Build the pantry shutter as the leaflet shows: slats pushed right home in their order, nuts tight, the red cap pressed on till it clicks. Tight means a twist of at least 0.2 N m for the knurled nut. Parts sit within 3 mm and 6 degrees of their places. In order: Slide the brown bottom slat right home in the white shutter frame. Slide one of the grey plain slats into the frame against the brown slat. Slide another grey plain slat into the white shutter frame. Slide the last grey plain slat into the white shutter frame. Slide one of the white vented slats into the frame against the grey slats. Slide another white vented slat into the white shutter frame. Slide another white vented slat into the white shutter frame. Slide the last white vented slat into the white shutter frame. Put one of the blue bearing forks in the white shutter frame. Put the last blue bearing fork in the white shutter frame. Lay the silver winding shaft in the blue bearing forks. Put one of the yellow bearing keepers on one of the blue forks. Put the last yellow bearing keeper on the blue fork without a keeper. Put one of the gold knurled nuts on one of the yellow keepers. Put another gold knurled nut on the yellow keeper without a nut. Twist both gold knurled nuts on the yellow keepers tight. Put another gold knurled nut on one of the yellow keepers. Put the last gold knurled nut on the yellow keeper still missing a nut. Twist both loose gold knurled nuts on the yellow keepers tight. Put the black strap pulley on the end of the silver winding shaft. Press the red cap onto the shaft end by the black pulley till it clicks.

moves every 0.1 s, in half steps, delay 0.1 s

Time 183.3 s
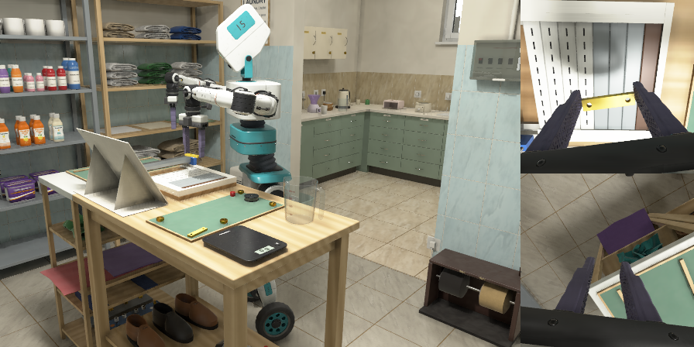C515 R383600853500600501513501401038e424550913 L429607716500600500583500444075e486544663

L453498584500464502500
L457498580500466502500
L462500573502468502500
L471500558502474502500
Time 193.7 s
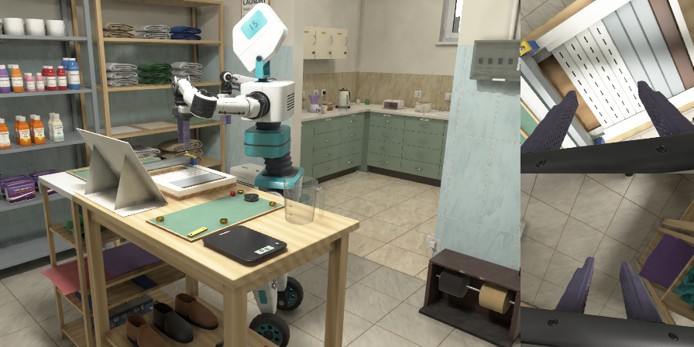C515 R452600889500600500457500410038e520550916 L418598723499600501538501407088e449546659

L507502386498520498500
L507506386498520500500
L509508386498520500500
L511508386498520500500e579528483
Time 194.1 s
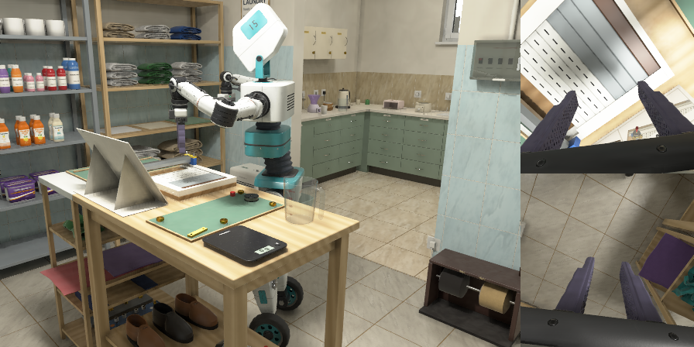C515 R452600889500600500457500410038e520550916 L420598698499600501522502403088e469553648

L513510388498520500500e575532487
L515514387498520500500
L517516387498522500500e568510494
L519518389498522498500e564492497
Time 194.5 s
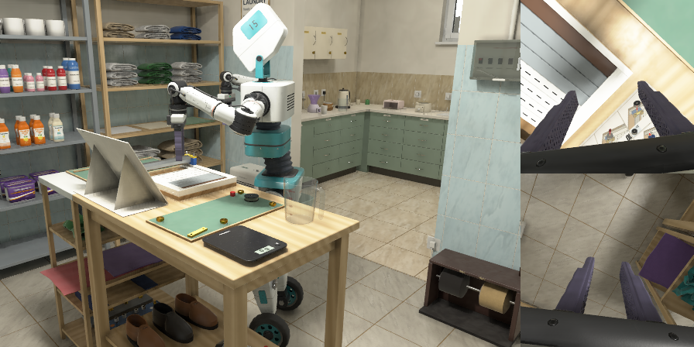C515 R452600889500600501457501410038e520550916 L423601671499600502504502400088e490559645

L519518389496520498500e558478499
L519520389496520500500e554470500
L523524391498520500500e547478503
L526524392498520500500e537492504
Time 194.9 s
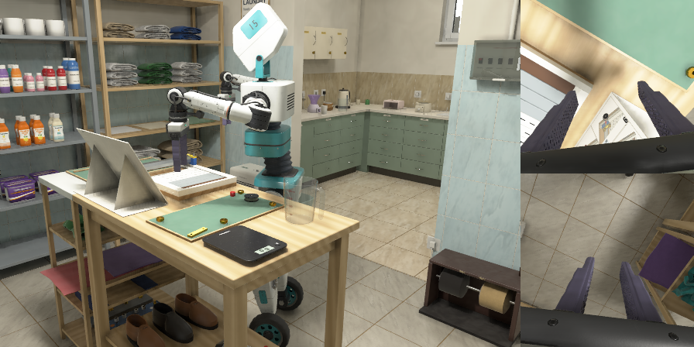C515 R453601889500600501457501410038e520550916 L428605650500600501490501400088e499555645

L528526392498520502500e530498502
L530530394498522500500e520500502
L532530396498522500500e512500501
L534532395498520500500e506500499
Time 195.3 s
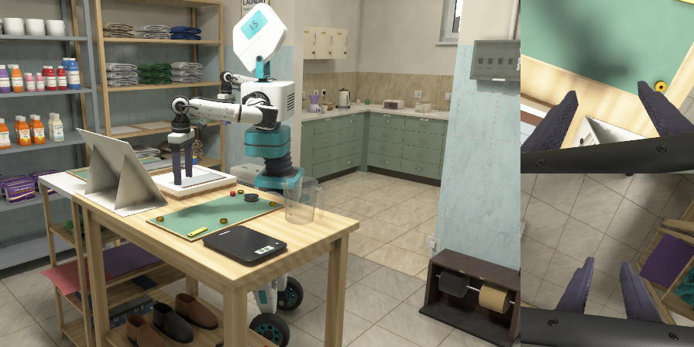C515 R452600889500600501457500410038e520550916 L434611627500600502474502403088e505554646

L536534395498520500500e500500498
L536534397496520500500e492500497
L538536399496520500500e485502496
L539538401498522500500e475504497
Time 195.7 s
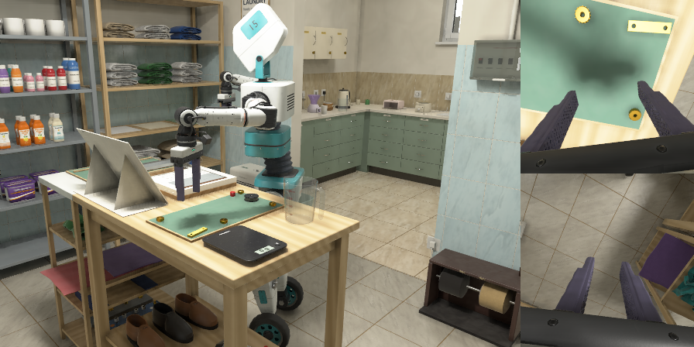C515 R452600889500600501457500410038e520550916 L442618605500600502460502408088e505554646

Re498500500 L537536405498520500500e463508496
L536534413496518500500
L530528430496516500500
L520520447498512498500
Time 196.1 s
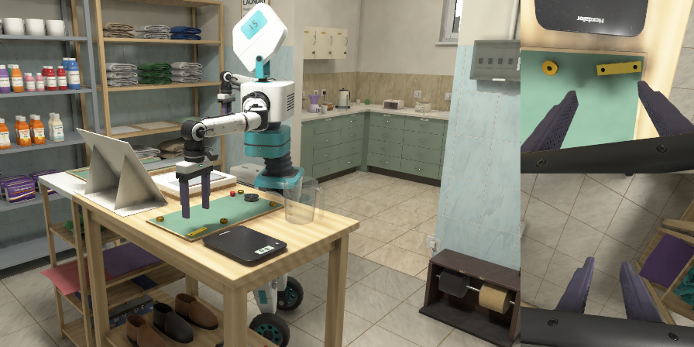C515 R452600889500600501457500410038e520550916 L451626586500600502447501415088e497556645

L509510471
L501504488
L500500496496500500500
hold
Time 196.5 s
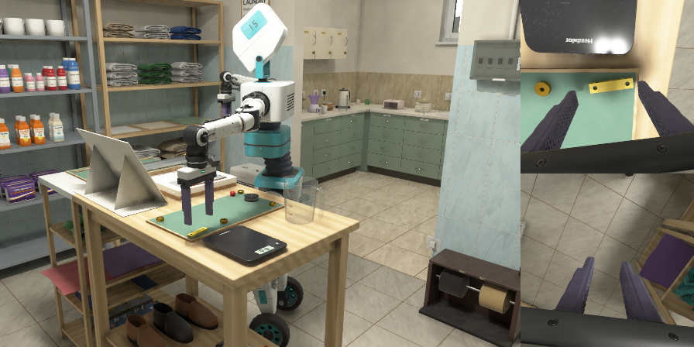C515 R452600889500600501457501410038e520550916 L453627580500600501443501418088e490556645

hold
hold
hold
L496512498
L492524497
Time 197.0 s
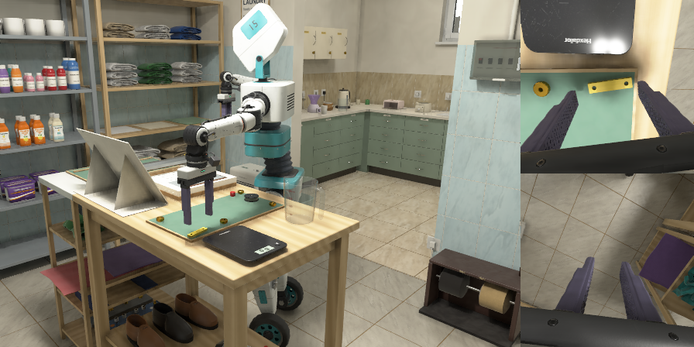C515 R452600889500600501457501410038e520550916 L453627580500600500443500418088e491556645

L492538499
L496546498
L500542498
L500530500
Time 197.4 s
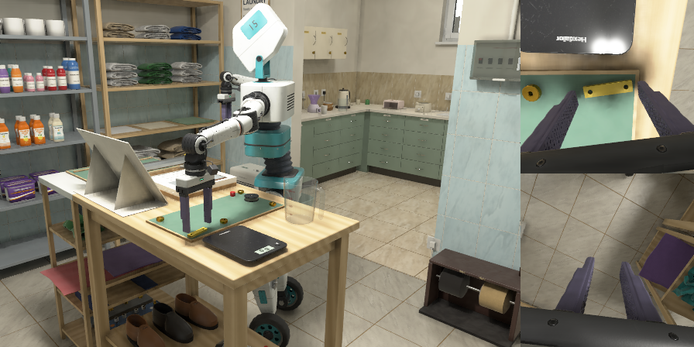C515 R452600889500600501457501410038e520550916 L452635580500600501443501418088e488559645

L500516500
hold
hold
L500500500500500500480
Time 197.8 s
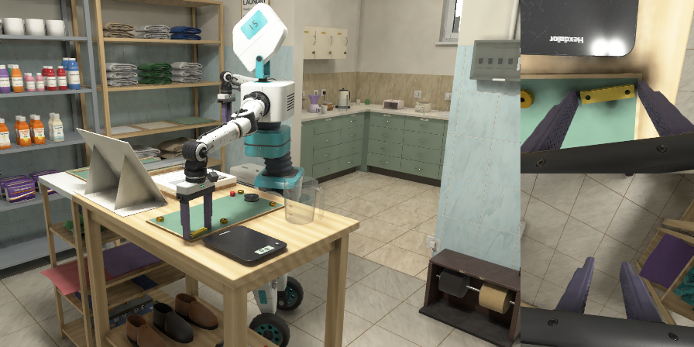C515 R452600889500600501457501410038e520550916 L452639580500600500443500418088e487560645

hold
hold
hold
hold
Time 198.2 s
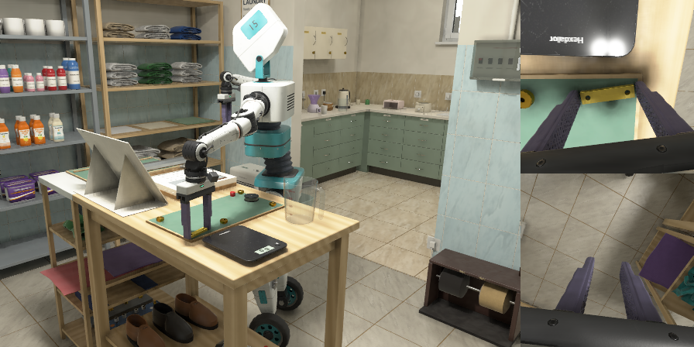C515 R452600889500600501457501410038e520550916 L452639580500600500443500418075e487560645

hold
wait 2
L500486500500498500490
L498472502
L493462513500494500500
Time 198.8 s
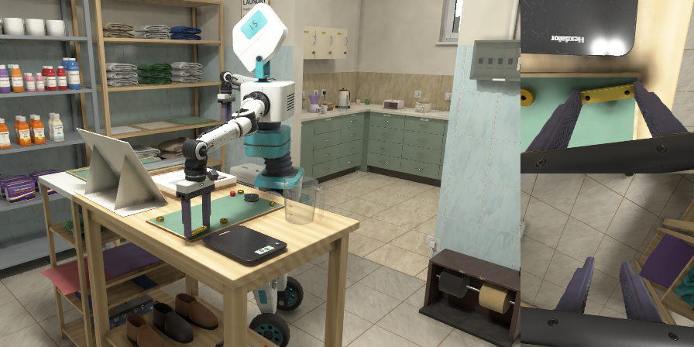C515 R452600889500600501457501410038e520550916 L452637580500600500444500417075e487560645

L485458526500490500500
L473456545500484500500
L462456567502480500500
L455458580502476500500
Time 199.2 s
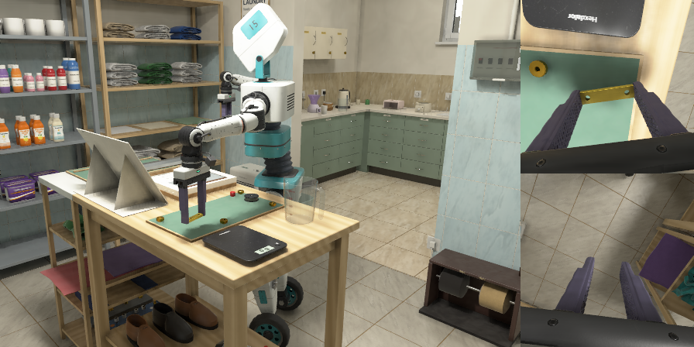C515 R452600889500600501457501410038e520550916 L447628587500600500452500412075e495557645

L450464586502476500500
L448470591502476500500
L446472591502476500500
L446476591502476500500
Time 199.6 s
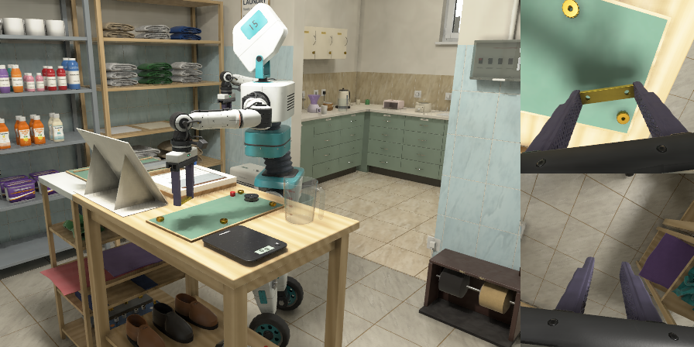C515 R452600889500600501457501410038e520550916 L436620606500600499469499405075e501555645

L444478593504476500500
L444480593504476502500e475504497
L446482591502474502500e470506498
L446482591502474500500e462502498
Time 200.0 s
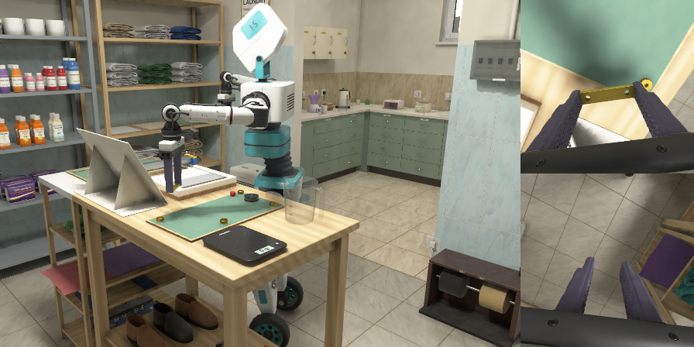C515 R452600889500600501457501410038e520550916 L424615626500600500487500401075e498554645

L444482593502476500500e454500499
L444484593502476500500
L446486591502476500500
L446488591502476500500
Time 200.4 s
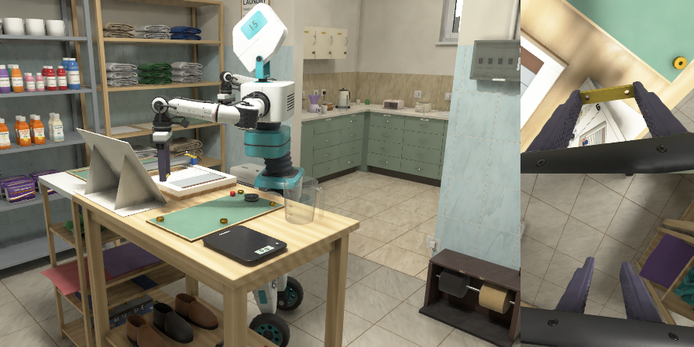C515 R452600889500600501457501410038e520550916 L412611646500600500506500400075e488554645

L444488593500476500500
L444488593500476502500
L444490591502476502500
L446492591502474500500
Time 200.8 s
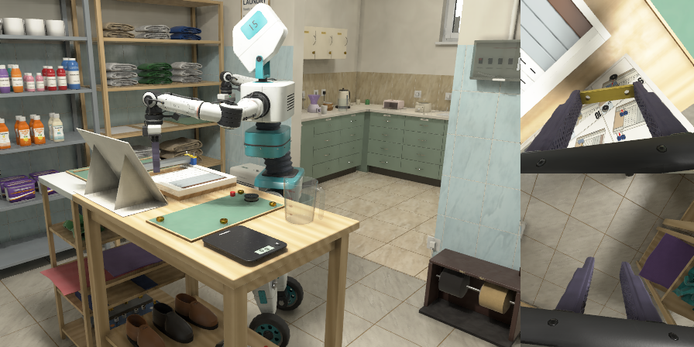C515 R452600889500600501457501410038e520550916 L400609666500600500524500403075e474554647

L446494591500474500500
L444494593500476502500
L444494593500476502500e426490543
L444494591500476500500
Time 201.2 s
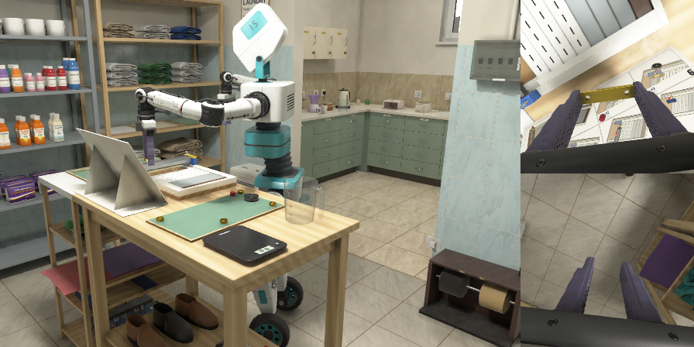C515 R452600889500600501457501410038e520550916 L388607687500600500542500409075e457554653

L444494591500476502500
L446498593502476502500
L446500591502476502500
L449500584500478502500
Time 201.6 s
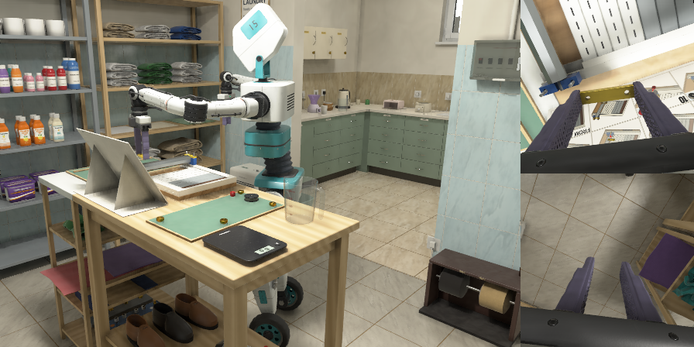C515 R452600889500600501457501410038e520550916 L376606707500600500558500419075e440552665

L453500578500480502500
L463498563500484502500
L473500543500488502500
L484500522
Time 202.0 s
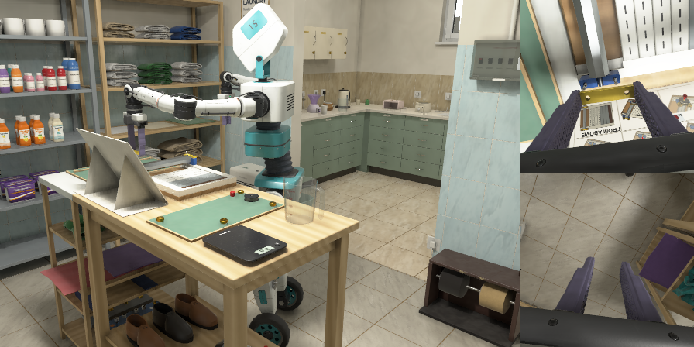C515 R452600889500600501457501410038e520550916 L367606722500600500569500428075e429551679

hold
hold
L502500500
hold
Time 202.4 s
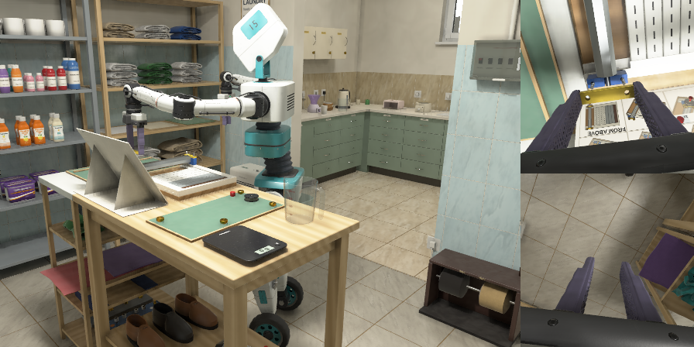C515 R452600889500600501457501410038e520550916 L366606724499600500570501429075e427551682

L500512500
L500526498500500498500
L500538498e500506500
L500542500
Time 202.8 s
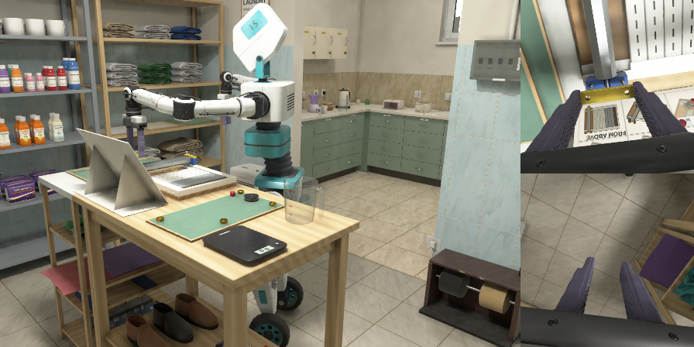C515 R452600889500600501457501410038e520550916 L366610724500600500570500429075e427553681

L500536500
L500526500
L500514500
hold
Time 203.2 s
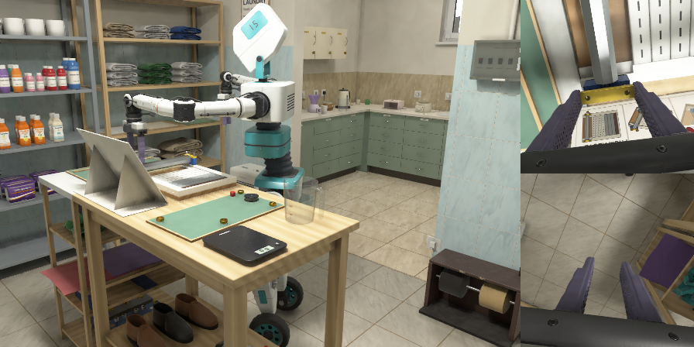C515 R453600889500600501457500410038e520550916 L366616724499600500570500429075e427554681

hold
L500502500
L500496500
L502494502
hold
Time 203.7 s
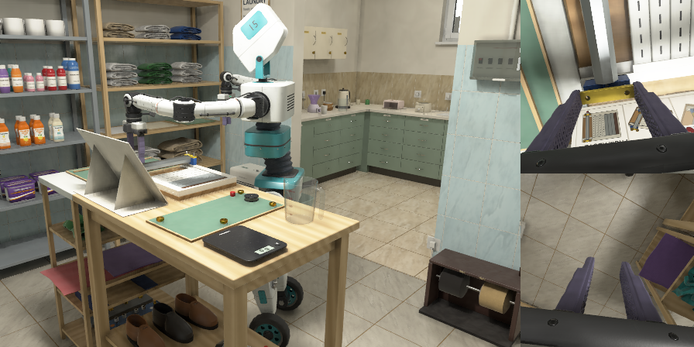C515 R452600889500600501457501410038e520550916 L365616724500600500570500429075e427554681

L502506502
L500516500
hold
hold
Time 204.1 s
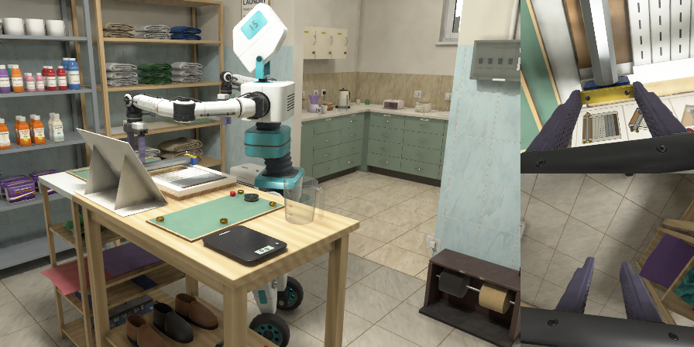C515 R453600889500600501457500410038e520550916 L366616724500600500570500429075e427554681

hold
L500502498
L500496498
L498494496
L496496496
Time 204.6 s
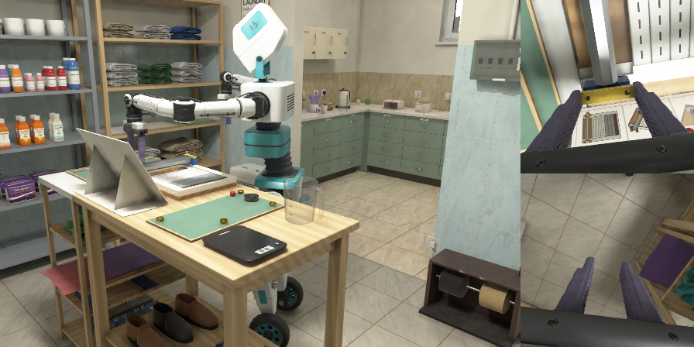C515 R452600889500600501457501410038e520550916 L366616724500600500570500429075e427554681

L498506498
L500514500
L500512500
hold
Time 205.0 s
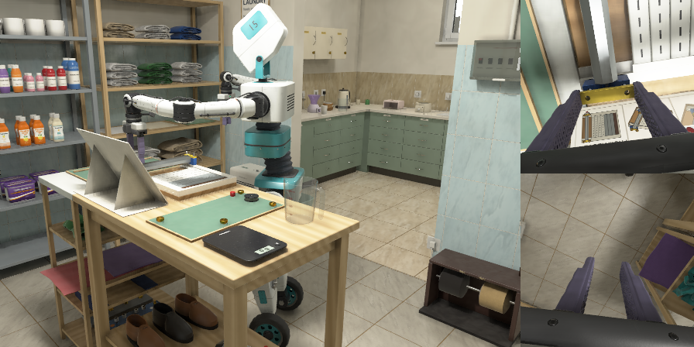C515 R452600889500600501457501410038e520550916 L365617724500600500570500429075e427555681

hold
hold
L500510500
L500520500
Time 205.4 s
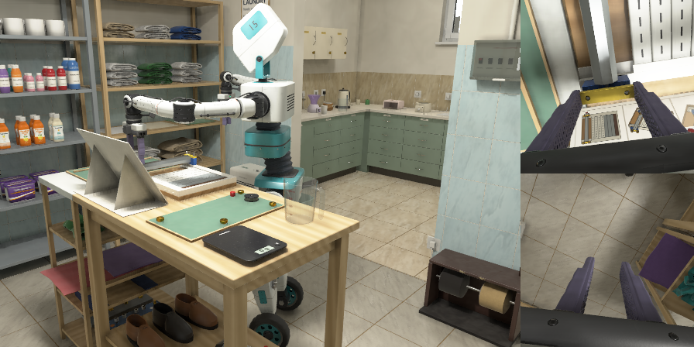C515 R452600889500600501457501410038e520550916 L365618724500600500570500429075e427555681

L500522500
L500518500500500500514
L500510500500500500509
hold
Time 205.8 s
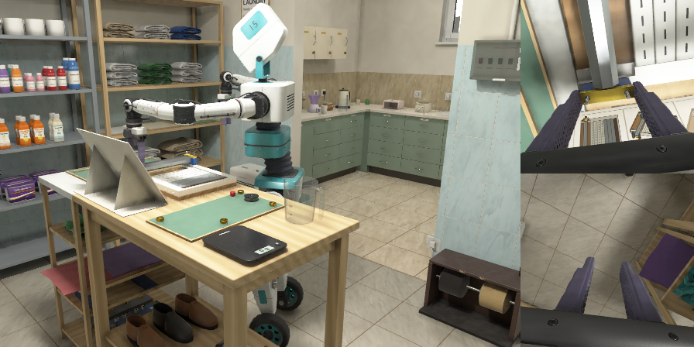C515 R452600889500600501457501410038e520550916 L365622724500600500570500429076e427557681

hold
hold
hold
hold
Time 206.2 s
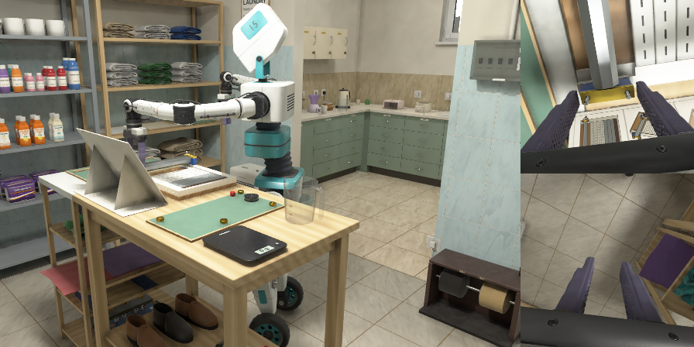C515 R452600889500600501457501410038e520550916 L365622724500600500570500429084e427557681

hold
L500486500
L502468502
L511452511
L525444523500502500500
